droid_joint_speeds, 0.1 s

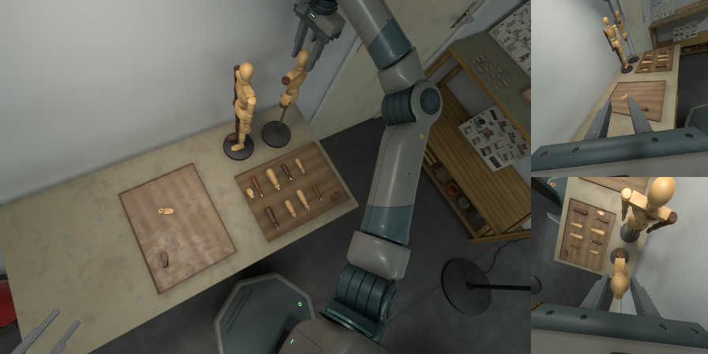R joints 141 68 -120 63 -83 114 -78, 502 -707 445, 0 0 -100, 94 -35 0, 50. L joints 53 51 -34 109 -68 67 -55, 593 158 325, 14 -88 -45, -96 -1 -28, 38. Torso joints 739. Base. Camera 352 -104 1028, 7 -37 -93, -84 -53 14

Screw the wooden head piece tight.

[-0.02, 0.01, 0.04, 0.00, -0.01, 0.02, 1.92, 0.73, 0.00, 0.00, 0.00, 0.00, 0.00, 0.00, 0.00, 0.70, 0.000, 0.000, 0.000, 0.00]
